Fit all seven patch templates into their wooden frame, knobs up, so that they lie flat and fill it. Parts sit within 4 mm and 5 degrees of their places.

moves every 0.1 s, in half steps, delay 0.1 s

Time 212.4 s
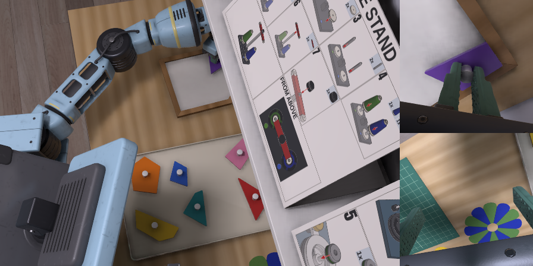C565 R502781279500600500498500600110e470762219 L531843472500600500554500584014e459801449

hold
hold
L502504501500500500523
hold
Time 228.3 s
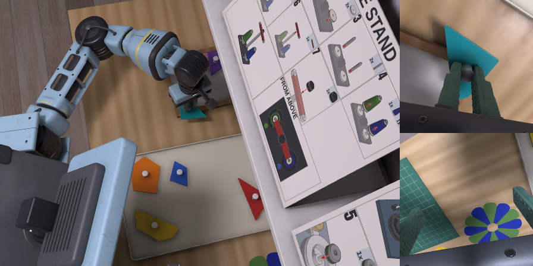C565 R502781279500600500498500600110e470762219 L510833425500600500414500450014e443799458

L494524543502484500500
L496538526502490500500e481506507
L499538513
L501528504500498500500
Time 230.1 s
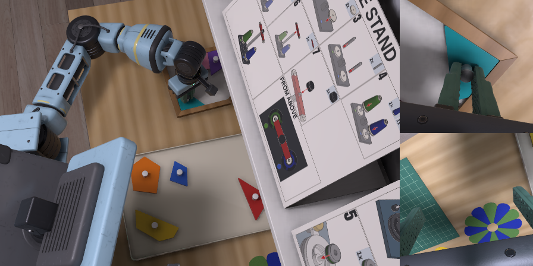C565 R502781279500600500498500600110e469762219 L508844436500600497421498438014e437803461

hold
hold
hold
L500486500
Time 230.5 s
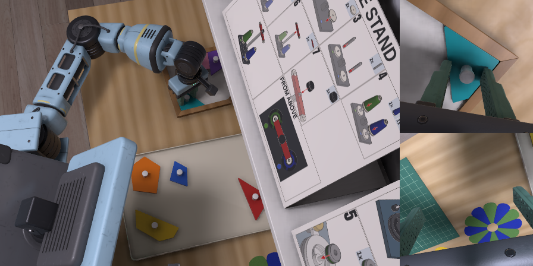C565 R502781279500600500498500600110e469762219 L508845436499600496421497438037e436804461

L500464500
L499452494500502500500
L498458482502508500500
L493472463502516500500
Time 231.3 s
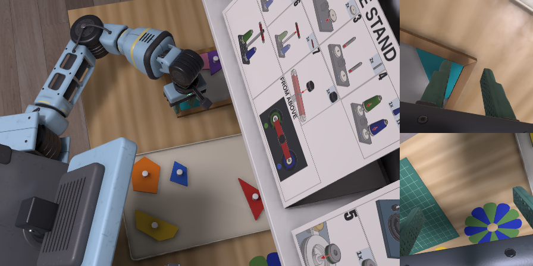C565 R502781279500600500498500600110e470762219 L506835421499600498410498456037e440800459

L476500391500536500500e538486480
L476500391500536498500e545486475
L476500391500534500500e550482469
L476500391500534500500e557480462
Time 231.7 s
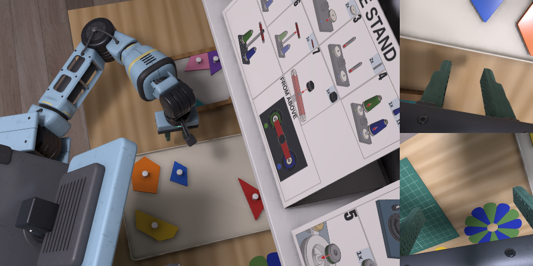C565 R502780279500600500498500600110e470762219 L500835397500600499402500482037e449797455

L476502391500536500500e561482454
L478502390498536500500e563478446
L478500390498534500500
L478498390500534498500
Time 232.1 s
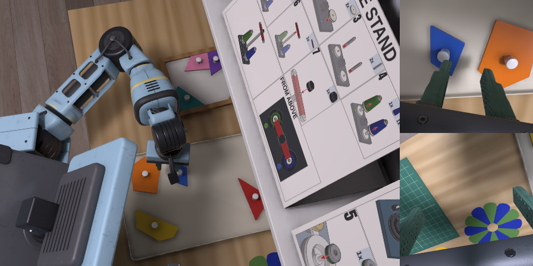C565 R502780279500600500498500600110e470762219 L496835373499600499400500508037e462792445

L478500390500536500500
L478500394500536500500e556478418
L478502402500534500500
L482506418500532500500
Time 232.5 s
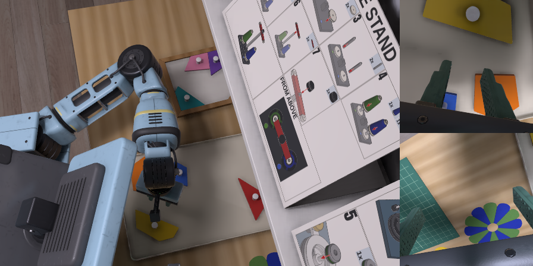C565 R502781279500600500498500600110e470762219 L491835350500600500406500534037e476788428

L486514435498530500500
L492516459498522500500
L495514479500512498500
L498508492
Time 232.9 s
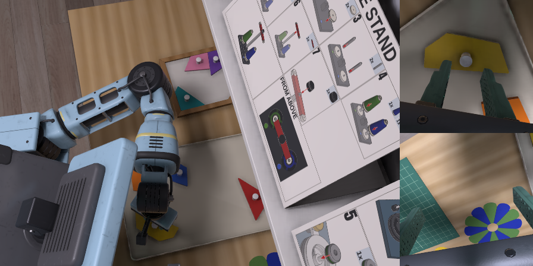C565 R502781279500600500498500600110e470762219 L488837338500600500414500551037e483787415

L500504498
hold
hold
L500500500
L500508500
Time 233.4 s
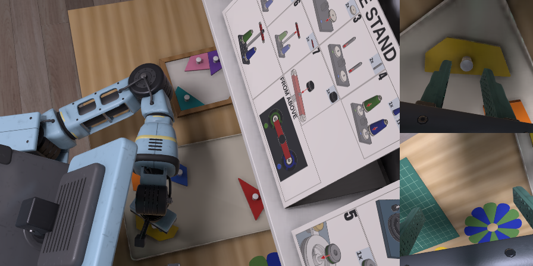C565 R502781279500600500498500600110e470762219 L488838337500600500415501552037e484788414

L500524500
L500534500
L500530500
L500520500
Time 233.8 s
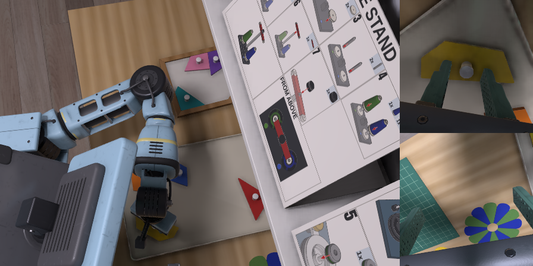C565 R502781279500600500498500600110e470762219 L488843337500600500415500552037e485790414

L500510500
hold
hold
hold
L500498500500500500463
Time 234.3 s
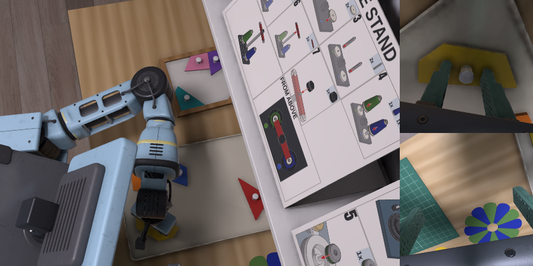C565 R502781279500600500498500600110e470762219 L488845337500600500415500552037e485792414

hold
hold
hold
hold
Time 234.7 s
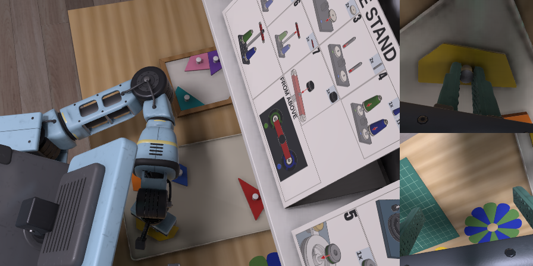C565 R502781279500600500498500600110e470762219 L488845337500600500415500552015e485792414

hold
L500488500
L500468500
L503452505
L508446517500496502500e485470514
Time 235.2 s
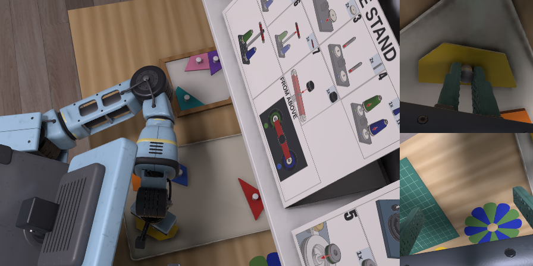C565 R502781279500600500498500600110e470762219 L488842337500600500415501552014e485790414

L515456536500490500500
L524476556500486500500
L533492576500482500500
L538498590500480500500
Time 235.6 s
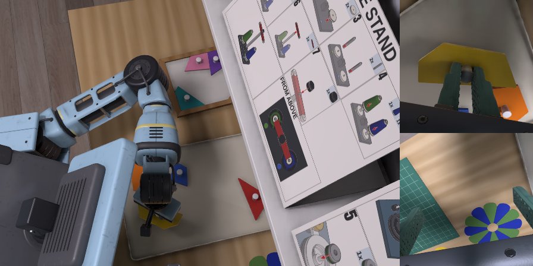C565 R502781279500600500498500600110e470762219 L491833342500600500412501548014e480786420

L540500597500480500500
L541500599500480500500
L541502599502480500500e454512556
L540500597502480500500e455510550
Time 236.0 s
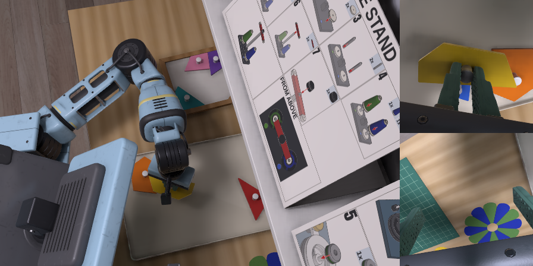C565 R502781279500600500498500600110e470762219 L500833365500600499406500533014e471791436

L540498597502480500500e457514545
L541500599500480500500e460514539
L541502599500478500500
L541502599502478500500
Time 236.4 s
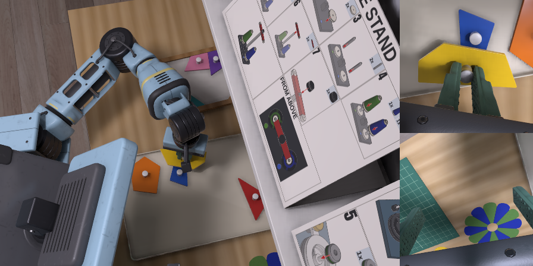C565 R502780279500600500498500600110e470762219 L508833386500600499402500518014e461794446

L542498599502480500500
L541498599502480500500
L541500599500480500500e482502512
L542500599500480500500
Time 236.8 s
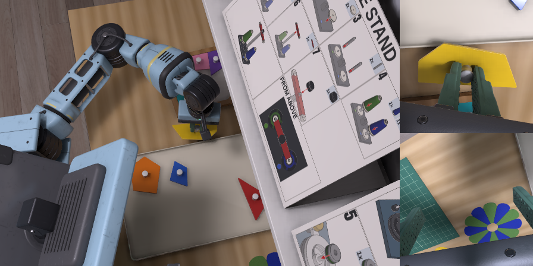C565 R502780279500600500498500600110e470762219 L517833408500600500400500502014e456797451

L542498597502480500500
L542500595502480500500
L537500584501480498500
L529502569501480498500
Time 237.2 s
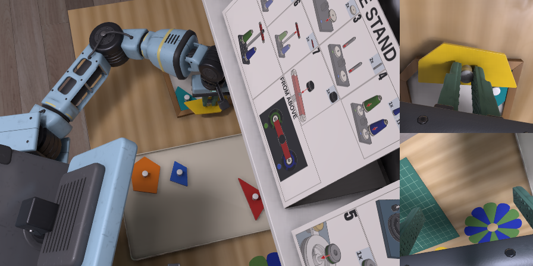C565 R502781279500600500498500600110e470762219 L526833430499600499401499487014e455797451

L522514550502484500500
L516532531500490500500e504504499
L510542516502494500500
L504536507
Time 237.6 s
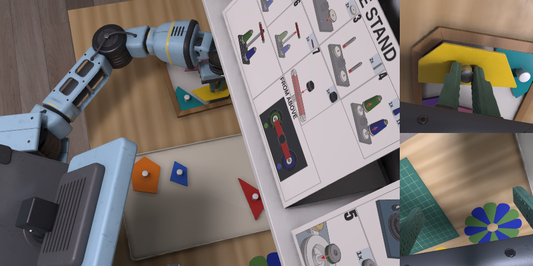C565 R502780279500600500498500600110e469762219 L530836441499600499403499475014e456798451

L500522500
L500508498
hold
hold
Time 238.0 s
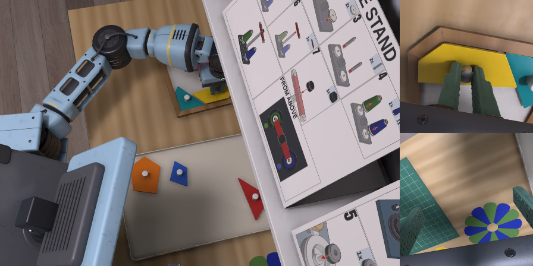C565 R502781279500600500498500600110e469762219 L531842442500600500403500474014e456800451

L500502500
L500506500
L500510502
L500512502
L500510500
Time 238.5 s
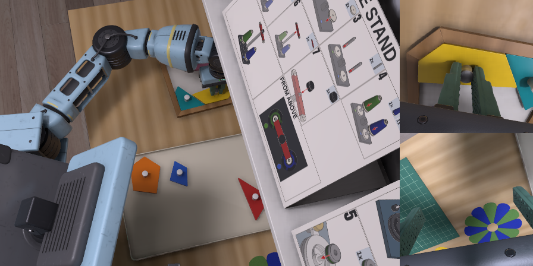C565 R502781279500600500498500600110e469762219 L531843442500600500403500474014e455801451

hold
hold
L500500500498500500523
hold
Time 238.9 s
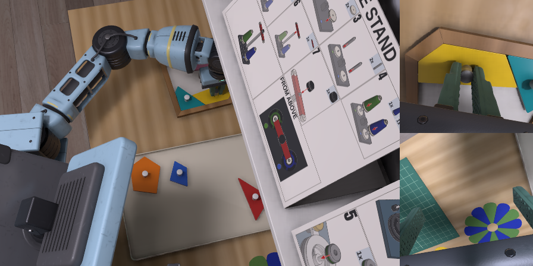C565 R502781279500600500498500600110e469762219 L531844442500600500403500474014e455801452

L500500500500500500500
hold
L498488500
L498466500
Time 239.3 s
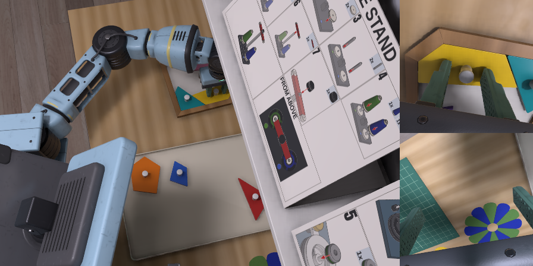C565 R502781279500600500498500600110e469762219 L531844442500600500403500474037e455801452

L502454493500504500500
L506458484500512500500
L512474464500526500500
L518488440500540500500
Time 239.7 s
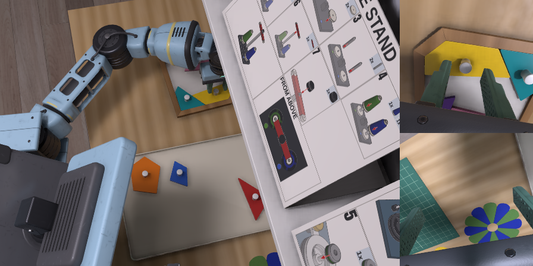C565 R502780279500600500498500600110e469762219 L531836441500600500402500478037e457798450

L525498418500550500500e535490473
L530502404500556500500e542488463
L533502399500558500500e547490458
L535500397500558500500e549492449
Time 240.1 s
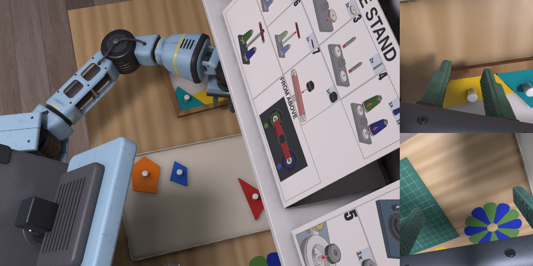C565 R502781279500600500498500600110e469762219 L537835425500600500401500513037e464796444

L535500397500556500500e550494445
L532498395500556500500e549494439
L532500395500558500500e546496435
L532498394500558498500e547492429
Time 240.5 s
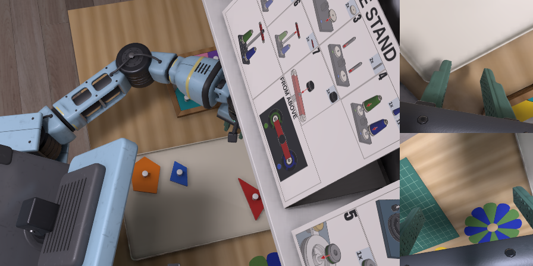C565 R502781279500600500498500600110e470762219 L544835402500600500416500554037e475795432

L532502394500556500500
L534500395500556500500
L533502399500558500500
L531500406500558498500
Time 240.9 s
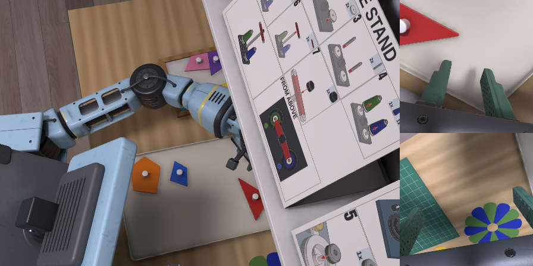C565 R502781279500600500498500600110e470762219 L552835379500600500446500584037e485794415

L526504420500554498500
L518514440500548500500
L513518460500534500500
L507514480500518500500
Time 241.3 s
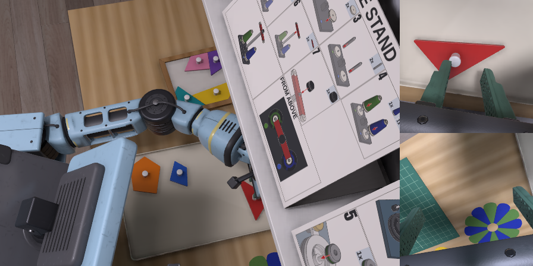C565 R502781279500600500498500600110e470762219 L557836362500600500484500599037e491795398

L502508493500508500500
hold
L500502500
hold
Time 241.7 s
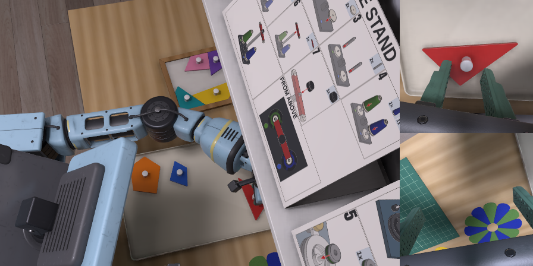C565 R502781279500600500498500600110e470762219 L558838359499600500493500600037e491796395

hold
L500516500
L500530500e500510508
L502534501e500510508
L500524502
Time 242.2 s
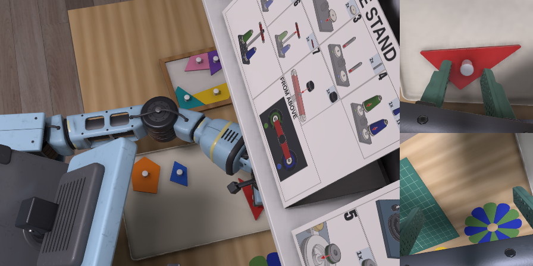C565 R502781279500600500498500600110e470762219 L558842359499600500493500600037e492798396

L500514500
hold
hold
hold
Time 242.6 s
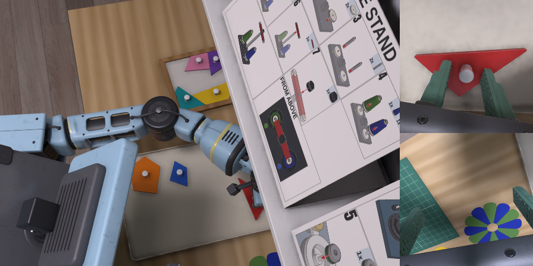C565 R502780279500600500498500600110e470762219 L558845359500600500493500600037e492799396

L500500500500500500462
hold
hold
hold
hold
